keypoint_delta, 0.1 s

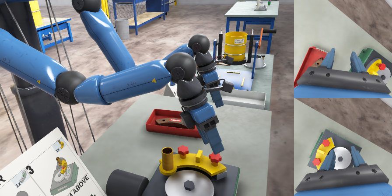R 144 428 550, 36 93 -11, 21 -19 -96, 50. L 234 469 856, 31 94 -14, -4 -13 -99, 50. Base. Camera 657, -3 46 89, 100 7 0

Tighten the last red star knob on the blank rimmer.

R502499494506498498505496498 L500500500 B500500500
